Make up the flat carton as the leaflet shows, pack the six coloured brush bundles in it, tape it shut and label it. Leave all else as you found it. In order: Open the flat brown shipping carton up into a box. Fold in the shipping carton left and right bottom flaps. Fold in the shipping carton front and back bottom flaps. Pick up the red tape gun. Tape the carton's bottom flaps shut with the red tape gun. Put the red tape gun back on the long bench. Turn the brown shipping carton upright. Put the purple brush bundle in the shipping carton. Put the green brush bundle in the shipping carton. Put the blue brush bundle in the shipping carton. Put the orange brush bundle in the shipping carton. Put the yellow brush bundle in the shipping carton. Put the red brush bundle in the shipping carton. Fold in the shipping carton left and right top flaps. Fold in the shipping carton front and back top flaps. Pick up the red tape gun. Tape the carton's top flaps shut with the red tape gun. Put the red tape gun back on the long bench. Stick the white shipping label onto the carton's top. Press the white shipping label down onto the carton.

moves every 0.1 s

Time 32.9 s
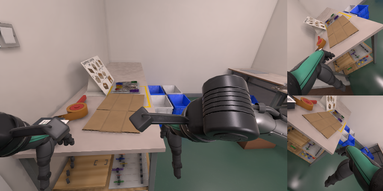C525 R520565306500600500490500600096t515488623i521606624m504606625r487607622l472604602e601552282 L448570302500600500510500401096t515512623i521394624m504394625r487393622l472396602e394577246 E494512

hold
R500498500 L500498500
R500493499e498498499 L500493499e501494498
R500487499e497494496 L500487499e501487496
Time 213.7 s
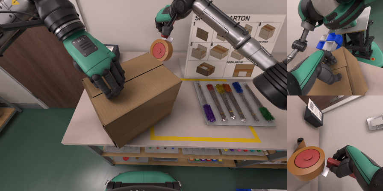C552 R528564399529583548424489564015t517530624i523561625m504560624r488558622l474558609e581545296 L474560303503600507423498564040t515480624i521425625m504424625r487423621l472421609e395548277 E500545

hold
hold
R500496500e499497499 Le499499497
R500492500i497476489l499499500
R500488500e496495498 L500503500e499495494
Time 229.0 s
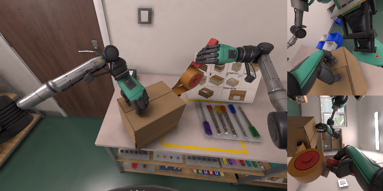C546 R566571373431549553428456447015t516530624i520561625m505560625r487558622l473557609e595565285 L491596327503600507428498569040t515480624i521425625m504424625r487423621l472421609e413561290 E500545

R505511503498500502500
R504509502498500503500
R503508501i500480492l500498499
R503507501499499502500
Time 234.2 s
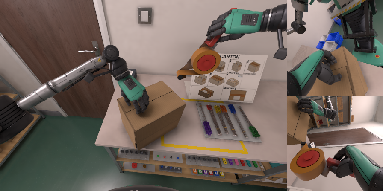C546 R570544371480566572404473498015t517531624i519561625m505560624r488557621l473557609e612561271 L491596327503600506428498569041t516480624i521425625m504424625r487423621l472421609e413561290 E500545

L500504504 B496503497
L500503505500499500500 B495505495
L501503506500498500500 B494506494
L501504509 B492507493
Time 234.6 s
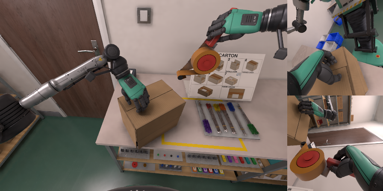C546 R570544371480566572404473498015t517531624i519561625m505560625r488557621l473557609e612561271 L491596329503600506427498568041t515480624i521425625m504424625r487423621l472421609e415561291 E500545

L502504510500498500500 B490508492
L502503510 B489509491
Rt498540480r501496498l500499500 L502503511501498500500 B488509491
L502503512501498500500 B488510490
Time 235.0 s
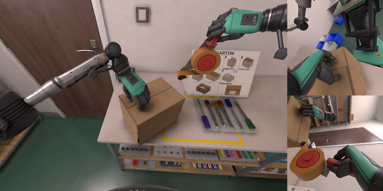C546 R570544371480566572404473498015t516531624i519561625m505560625r488558621l473557609e612561272 L492596334503600506425498566041t515480624i520425625m504424625r487423621l472421609e417560293 E500545

L502503512500498500500 B488511490
L502504513500498500500 B488511489
Rr500496499 L502504513500498500500 B488510489
L502503512501498500500 B488510490
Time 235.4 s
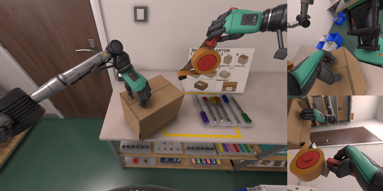C546 R570544371480566572404473498015t516531624i519561625m505560625r488558621l472557609e612561272 L493596339503600506423498564040t516480624i521425625m504424625r487423621l472421609e421559295 E500545

L502503511501498500500 B489509491
L501504510500498500500 B490508492
L501504509500498500500 B491507493
L501504508 B492507494
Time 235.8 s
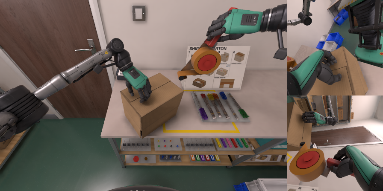C546 R570544371480566572404473498015t516531624i519561625m505560625r488558621l472557609e612561271 L494596342503600507422498562041t515481624i520426625m504424625r487423621l472421609e422558296 E500545

L501503506500499500500 B494505495
L500503504 B496504496
hold
hold
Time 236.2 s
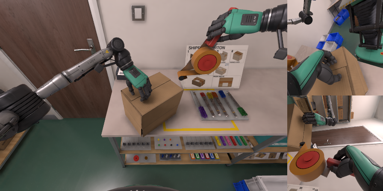C546 R570544371480566572404473498015t516531624i519561625m505560625r488558621l472557609e612561271 L494596344503600507421498562041t515480624i520425625m504424625r487423621l472421609e424558296 E500545

hold
hold
hold
R498497501497506501500 L499500500
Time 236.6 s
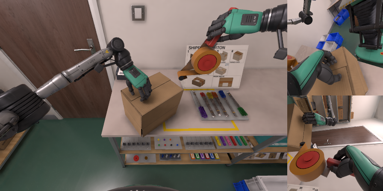C546 R570544371481567572404473499015t516531624i519561625m505560625r488558621l472557609e612561271 L494596344503600507421498562041t515480624i520425625m504424625r487423621l472421609e423558296 E500545

R496496503494512502500
R495495503493514503500t498540480l501499500
R495495503493514503500 L500503500
R494496503493515503500 L500504500
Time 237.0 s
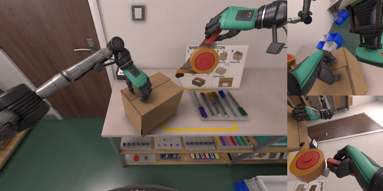C546 R568543373492573568407470521015t515531624i519561625m505560625r488558621l473557609e613560271 L494596344503600507421498562041t515481624i520425625m504424625r487423621l472421609e423558296 E500545

R493496502493515503500
R492497502493514503500
R492497502493514502500
R491498501493514502500
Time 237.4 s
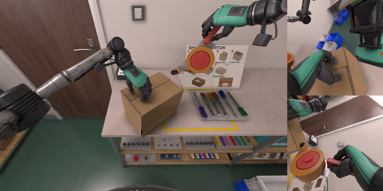C546 R565543373503580560415471543015t515531624i519561625m505560625r488558621l473557609e613557272 L494596344503600507421498562041t515481624i521425625m504424625r487423621l472421609e423558296 E500545

R491497501493515503500 L499505500
R490497501493515503500
R491497501493514503500
R490497501493514503500
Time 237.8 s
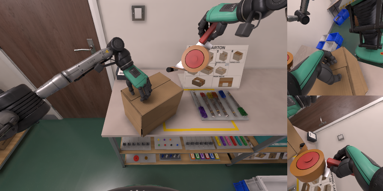C546 R562542373511586550427473563015t515531624i519561625m505560625r488558621l473557609e610555276 L494596344503600507421498562041t515481624i520426625m504424625r487423621l472421609e423558296 E500545

R490498501492515503500
R487499500492515503500
R486499500493514503500
R482500500493514503500
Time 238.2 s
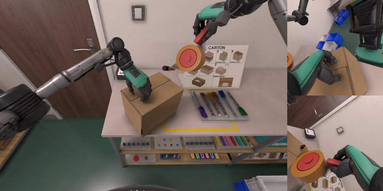C546 R557543373517591538443478579015t514531624i519561625m505560624r488559621l473557609e605554282 L494596344503600507421498562041t515481624i520426625m504424625r487423621l472421609e423558296 E500545

R481501500493514502500t499539481i501479492r500496499l499499499
R479502500493514502500
R479503500492514503500
R479504499492515503500t501540481i499482493r501494498l500499500
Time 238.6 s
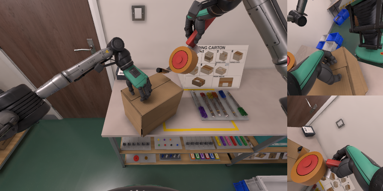C546 R549544373520595524462485591015t512530624i522560625m505560624r487559622l472557608e598552290 L494596344503600507421498562041t515481624i520426625m504424625r487423621l472421609e423558296 E500545

R480504499493515503500
R482505499493514502500t503541480i498484493l501498500
R486506499493514503500
R491506498494513504500l501500500
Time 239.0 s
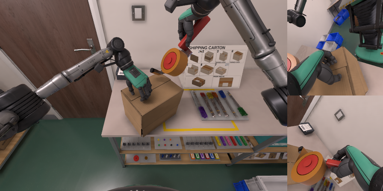C546 R542547371520597510482493598015t513530624i521560625m505560624r487559622l472556609e589550295 L494596344503600507421498562041t515480624i520425625m504424625r487423621l472421609e423558296 E500545

R497508497495512506500
R503511493497511509500t504541480i500482493
R507516488500511512500
R510521486501510514500
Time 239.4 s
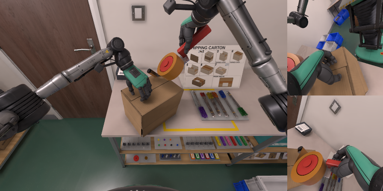C546 R543553368508600506499494600015t513530624i523560625m505560624r487559622l472557609e589554294 L494596344503600507421498562041t515480624i520425625m504424625r487423621l472421609e423558296 E500545

R512524486501509514500t504541480i498484493l501498499
R511524487502508514500
R510523488502508514500
R510523489503506515500e519522470
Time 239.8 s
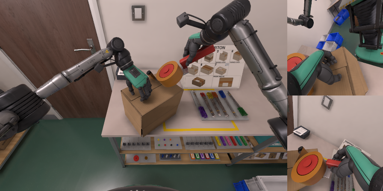C546 R547564363489599509512492599015t513530624i522560625m505560624r487558622l472556608e597565284 L494596344503600507421498562041t515480624i520425625m504424625r487423621l472421609e423558296 E500545

R510524490503504516500t505541480i498483493
R509526491504504516500
R508526492503504515500
R505517495502503509500
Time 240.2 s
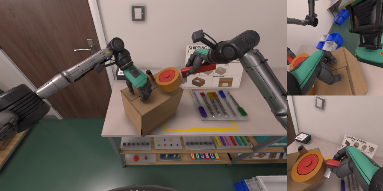C546 R550574359468594516520490598015t513530624i520560625m505560624r487558622l472556608e604574270 L494596344503600507421498562041t515481624i520426625m504424625r487423621l472421609e423558296 E500545

Rt507541480i500482493m500490497 L499504501
hold
hold
R501504500499500503500
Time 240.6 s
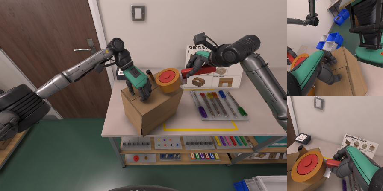C546 R550575359468593517520489597015t513530624i521560625m505561624r487558622l472556608e604575267 L494596344503600507421498562041t515481624i520426625m504424625r487423621l472421609e424558296 E500545

R504507500499500506500
R505508500499501507500
R504508500499501507500
R504508500499501507500
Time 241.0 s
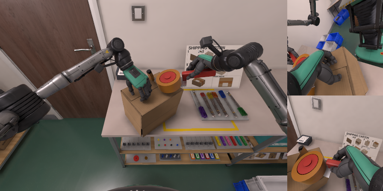C546 R552578359458589516522492597015t514530624i521560625m505561624r487558622l472556608e605577263 L494596344503600507421498562041t515481624i520426625m504424625r487423621l472421609e423558296 E500545

R503509499499501507500
R503509500499502507500
R502509500499502507500t507541479l502499500
R501509500499501507500
